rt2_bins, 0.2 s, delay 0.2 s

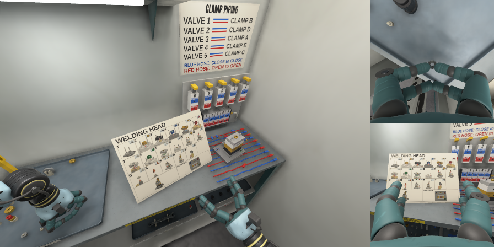R 356 -64 1012, 77 64 7, 64 -77 0, 112, tips 19 -66 131, 19 66 131, -19 66 131, -19 -66 131. L 235 455 911, -1 -1 -100, 93 -37 -1, 6, tips 19 11 109, 19 -11 109, -19 -6 108, -19 7 107. Base. Camera 135 15 1471, 77 12 -62, 16 -99 0

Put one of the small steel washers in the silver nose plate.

0 128 128 128 128 128 128 0 128 128 128 128 128 128 128 128 128 128 128 128 128 128 129 128 128 128 255 128 128 128 128 128 128 128 128 128 128 128 128 128 128 128
